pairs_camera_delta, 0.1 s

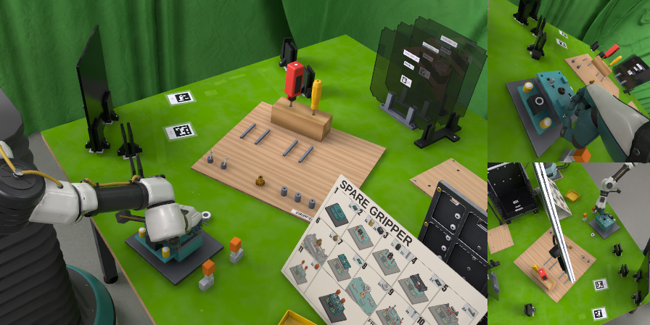R -156 185 1288, -1 70 72, 20 -70 69, 5, tips 17 32 107, 18 62 107, 6 44 74, -10 40 66, -21 39 60. Base. Camera 1088, 3 -75 -66

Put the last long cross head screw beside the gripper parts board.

position x=+0 y=+2 z=+1 rotation rx=-0.6 ry=+4.6 rz=+3.8 grip=+1 thumb thumb_x=+0 thumb_y=+0 thumb_z=+0 middle middle_x=+0 middle_y=+0 middle_z=+0 ring ring_x=+0 ring_y=+0 ring_z=+0 little little_x=+0 little_y=+0 little_z=+0 | base forward=+0 left=+0 turn_left=+0.0
